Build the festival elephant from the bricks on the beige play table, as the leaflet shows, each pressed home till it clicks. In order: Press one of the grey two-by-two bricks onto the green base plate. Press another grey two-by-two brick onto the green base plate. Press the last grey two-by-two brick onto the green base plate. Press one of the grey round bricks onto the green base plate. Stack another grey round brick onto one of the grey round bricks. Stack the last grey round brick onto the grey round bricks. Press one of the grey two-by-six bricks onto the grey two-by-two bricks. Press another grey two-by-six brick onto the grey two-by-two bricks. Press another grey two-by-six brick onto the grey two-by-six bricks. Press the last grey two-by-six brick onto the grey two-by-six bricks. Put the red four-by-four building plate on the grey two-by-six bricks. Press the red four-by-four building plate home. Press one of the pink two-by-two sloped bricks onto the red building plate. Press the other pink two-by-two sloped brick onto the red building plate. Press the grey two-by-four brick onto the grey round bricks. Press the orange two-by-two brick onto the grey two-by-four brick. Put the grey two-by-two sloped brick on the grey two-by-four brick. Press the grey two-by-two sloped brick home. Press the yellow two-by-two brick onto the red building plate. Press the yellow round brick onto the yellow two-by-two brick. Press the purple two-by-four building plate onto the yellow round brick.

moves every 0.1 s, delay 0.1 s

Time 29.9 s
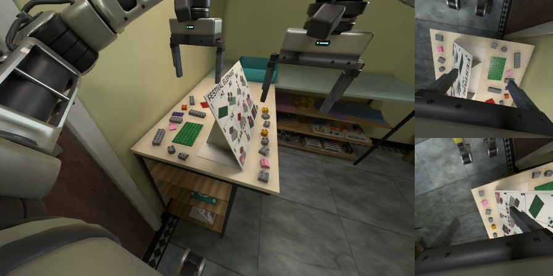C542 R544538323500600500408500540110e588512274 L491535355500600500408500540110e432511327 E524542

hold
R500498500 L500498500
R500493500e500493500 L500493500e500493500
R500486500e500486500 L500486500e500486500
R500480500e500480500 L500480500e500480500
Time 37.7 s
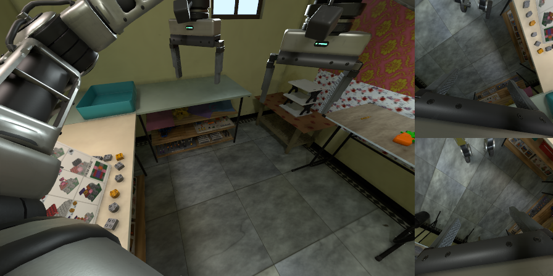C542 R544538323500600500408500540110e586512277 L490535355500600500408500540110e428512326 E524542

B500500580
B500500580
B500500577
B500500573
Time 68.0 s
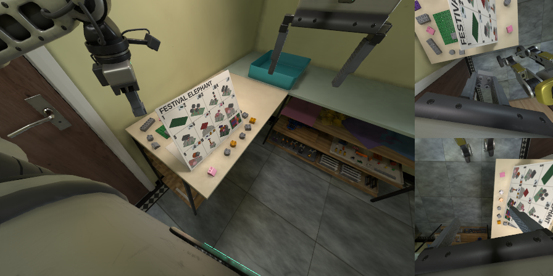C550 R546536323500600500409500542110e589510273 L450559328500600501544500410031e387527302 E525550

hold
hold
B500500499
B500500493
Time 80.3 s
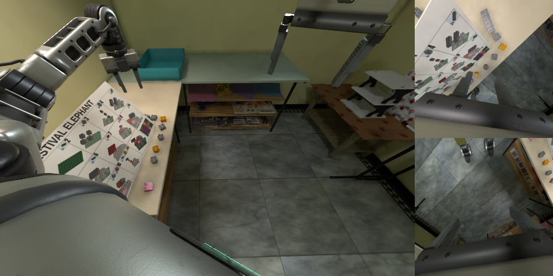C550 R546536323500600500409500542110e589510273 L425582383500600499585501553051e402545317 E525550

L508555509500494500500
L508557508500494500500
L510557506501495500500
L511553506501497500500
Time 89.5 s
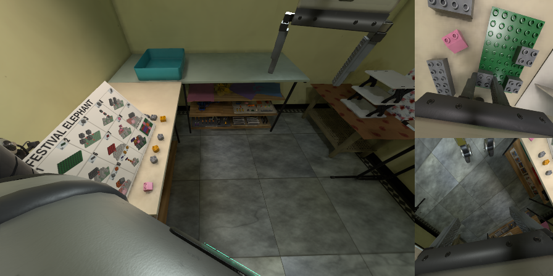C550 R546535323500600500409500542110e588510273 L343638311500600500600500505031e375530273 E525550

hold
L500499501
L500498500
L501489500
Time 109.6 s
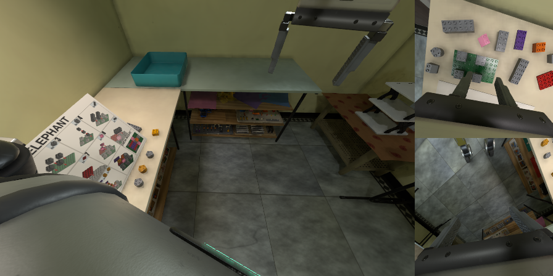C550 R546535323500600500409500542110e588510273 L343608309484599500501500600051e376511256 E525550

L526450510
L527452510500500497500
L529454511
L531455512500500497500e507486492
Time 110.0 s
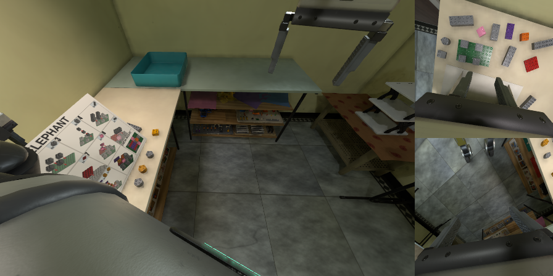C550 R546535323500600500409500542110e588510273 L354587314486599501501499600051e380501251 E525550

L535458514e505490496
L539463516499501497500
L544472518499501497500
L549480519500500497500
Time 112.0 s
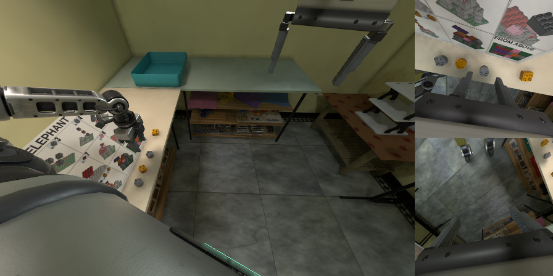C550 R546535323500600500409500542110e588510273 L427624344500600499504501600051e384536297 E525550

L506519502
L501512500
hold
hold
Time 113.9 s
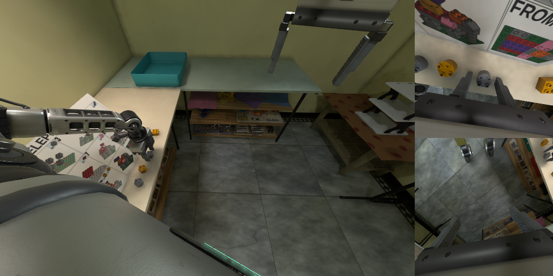C550 R546535323500600500409500542110e588510273 L429640344500600500505500600036e387546300 E525550

L500500500500500500490
L500500500500500500490
L500500500500500500490
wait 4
L500487500
L498473499
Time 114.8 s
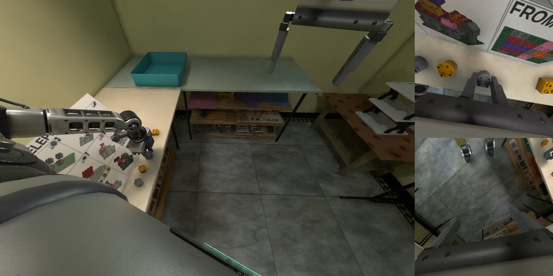C550 R546535323500600500409500542110e588510273 L429638344500600500505500600030e387544300 E525550

L494460497
L488453495
L483449494
L481449494
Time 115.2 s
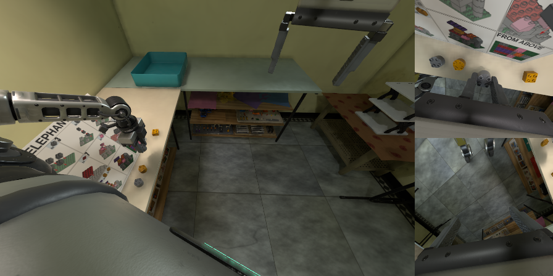C550 R546535323500600500409500542110e588510273 L425619342500600501505499600030e382529295 E525550

L480448494
L480448493499499500500e494464474
L480448493
L480448493
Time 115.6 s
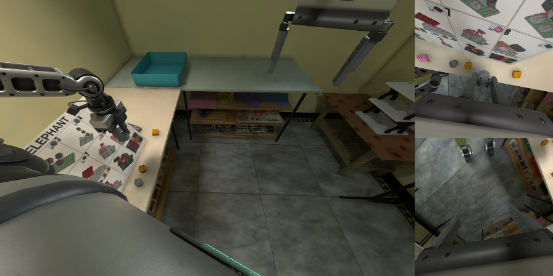C550 R546535323500600500409500542110e588510273 L416597339500600500504500600030e379513284 E525550

L478448493
L476450493500499500500
L471454492
L467459490e502484471
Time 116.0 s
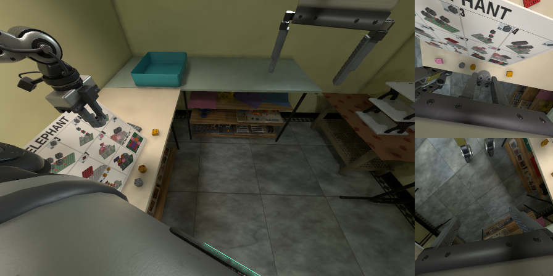C550 R546535323500600500409500542110e588510273 L406575336500600501503499600030e380502271 E525550

L460466488e501490471
L453475486499499500500
L449486486
L449498486
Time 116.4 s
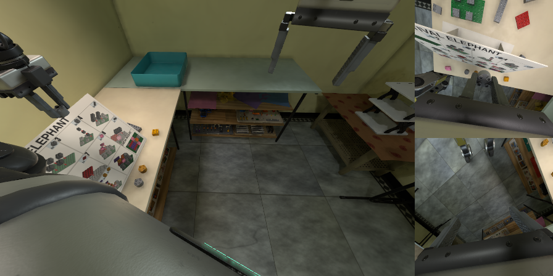C550 R546535323500600500409500542110e588510273 L387564330501600500502500600030e381498259 E525550

L451512487
L453523488500499501500
L458534489
L464541490e494515501
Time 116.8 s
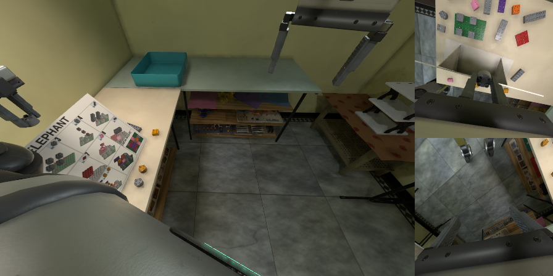C550 R546535323500600500409500542110e588510273 L367573325501600500502500600030e380501256 E525550

L471545492e493517505
L475548494500499501500e494517508
L478550493e494518511
L479551492
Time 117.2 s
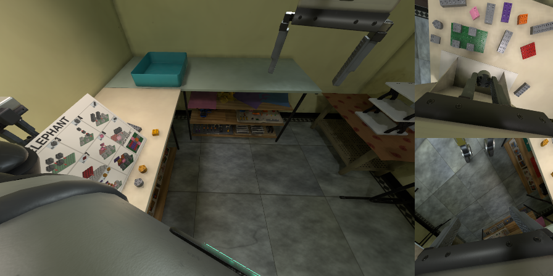C550 R546535323500600500409500542110e588510273 L356594322500600500501500600030e377509260 E525550

L479552493
L478554494
L479551494
L482545495501499501500
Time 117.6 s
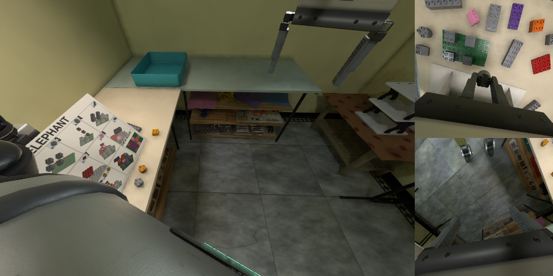C550 R546535323500600500409500542110e589510273 L347616319501600499501501600030e375518268 E525550

L486537495e499522517
L490530495e500519513
L494520497500500500500
L497511499
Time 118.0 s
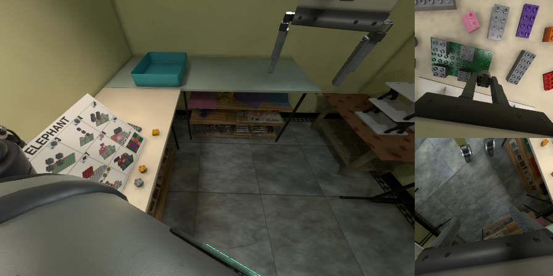C550 R546535323500600500409500542110e589510273 L342629317500600500500500600030e375526274 E525550

L499505500
hold
hold
hold
L499512498
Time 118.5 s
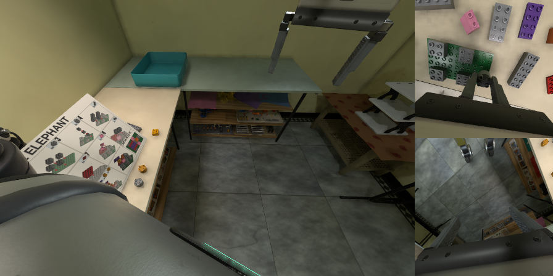C550 R546535323500600500409500542110e588510273 L342631317500600500500500600030e375527275 E525550

L497522497
L497518500500501500500
L498507501e502503511
L500502500e502499508
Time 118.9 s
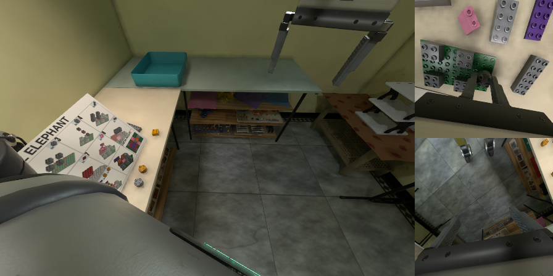C550 R546535323500600500409500542110e589510273 L341637317500600500501500600030e377530281 E525550

Le501499505
L500501500
hold
L500501500
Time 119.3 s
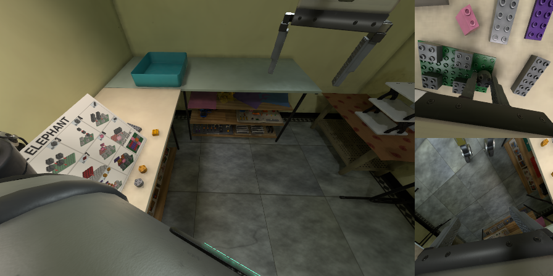C550 R546535323500600500409500542110e589510273 L341638316500600500501500600030e377530282 E525550

hold
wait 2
L500499501
Re500501500 L501499501e501497504
hold
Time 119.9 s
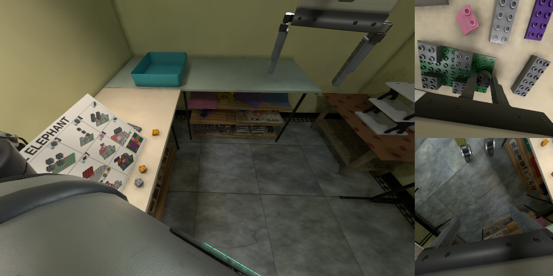C550 R546535323500600500409500542110e589510273 L341638317500600500501500600030e377530283 E525550

L501501500
L501501501500499500500
L500502501
hold
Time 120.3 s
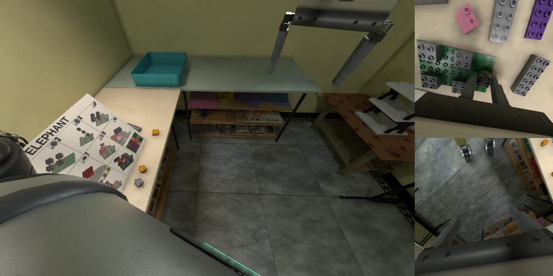C550 R546535323500600500409500542110e588510273 L341638317500600500500500600030e378530284 E525550

Re500501500 L500501500e502499505
hold
hold
hold
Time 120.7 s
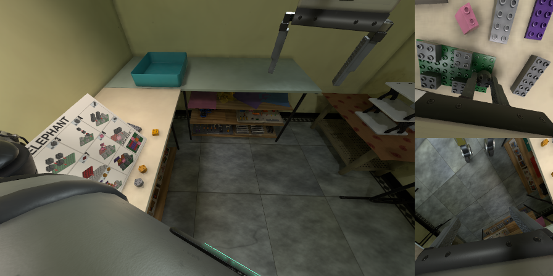C550 R546535323500600500409500542110e588510273 L341638317500600500500500600030e378529285 E525550

L500505500
L500509500
hold
L500506500499501500500
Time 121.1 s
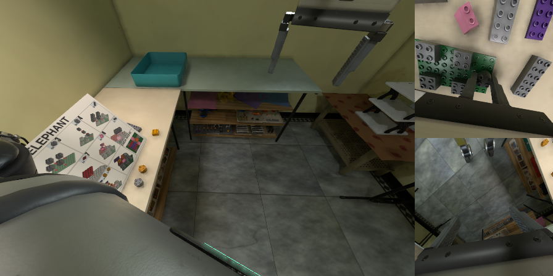C550 R546535323500600500409500542110e588510274 L341639317500600500500500600030e378531287 E525550

hold
hold
L500503499
L499501499500501501515
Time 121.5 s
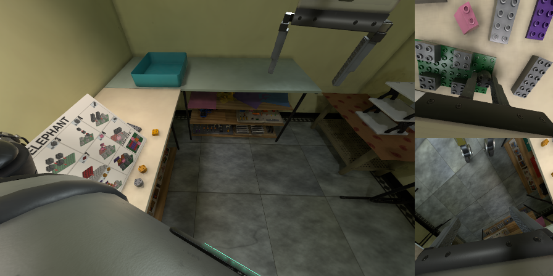C550 R546535323500600500409500542110e588510274 L341639317500600500500500600030e378530287 E525550

L499500499500500501510
hold
hold
L500498501
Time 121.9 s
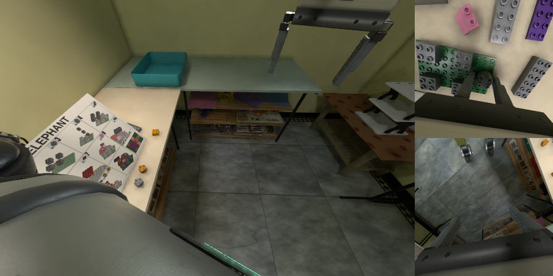C550 R546535323500600500409500542110e588510273 L341639317499600500500500600040e378530286 E525550

L501487500
L503474499500501499510
L507461499500502499500
L513453499500503500500
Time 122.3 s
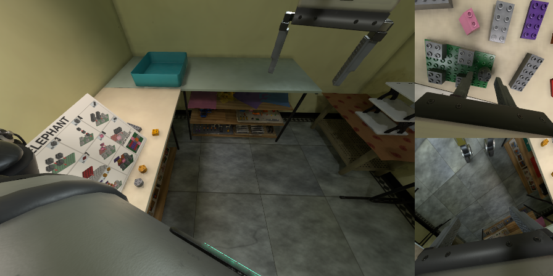C550 R546535323500600500409500542110e588510274 L342629317500600500502500600050e376523278 E525550

L517447499500506500500
L520445499500510500500
L521446498500513500500
L521447498500514499500
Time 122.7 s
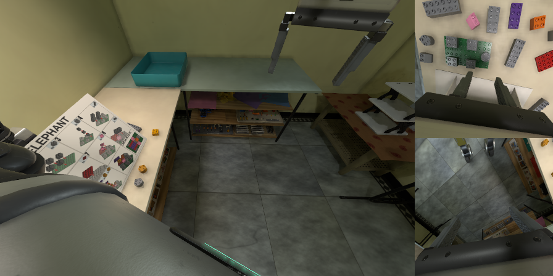C550 R546535323500600500409500542110e588510274 L350606316499600500515500599050e378506266 E525550

L520447498499514499500
L520447498499515499500
L521449498500515499500
L523451498500515499500
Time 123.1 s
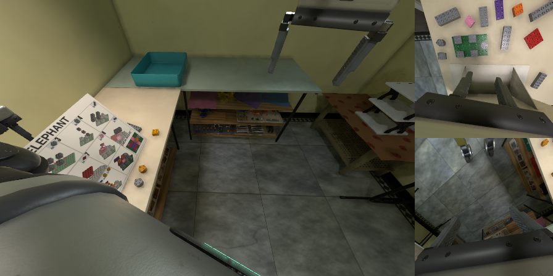C550 R546535323500600500409500542110e588510273 L358583315498600500536501593050e383494256 E525550

L527454497500515499500
L532457497500515499500e512486479
L540463496500515499500e508494477
L548471496499515499500e501507477
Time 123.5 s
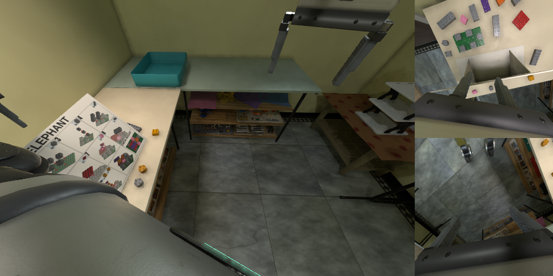C550 R546535323500600500409500542110e588510274 L372565314499600500555501583050e388488247 E525550

L552485495499514499500e492520481
L553499495500514499500e486530488
L550515496500515498500e481536497
L546529497500515499500e483532507
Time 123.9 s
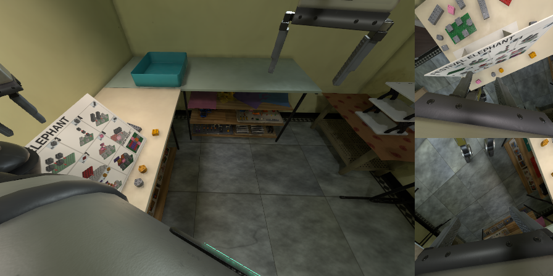C550 R546535323500600500409500542110e588510274 L394563312499600500572501569050e383499241 E525550

L540539499500515499500e487522514
L534544500500515499500
L529547499500515499500
L526550498500515500500e495503531
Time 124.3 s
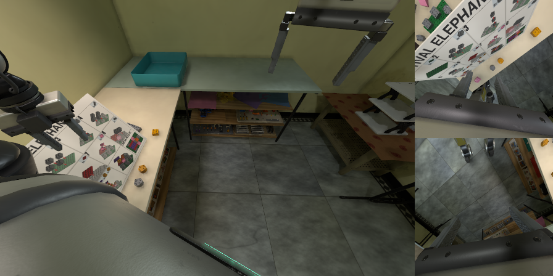C550 R546535323500600500409500542110e588510273 L409581312500600500585500552050e379505249 E525550

L523551497500514500500
L520551497500514500500
L519552497500513499500
L519552497500512499500
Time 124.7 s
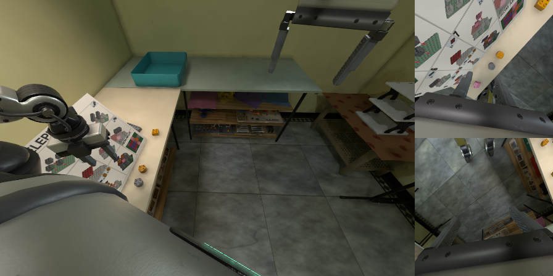C550 R546535323500600500409500542110e588510273 L418603310500600500594500533050e377509266 E525550

L519550498500509500500
L519546498501506500500
L516539498
L511530499
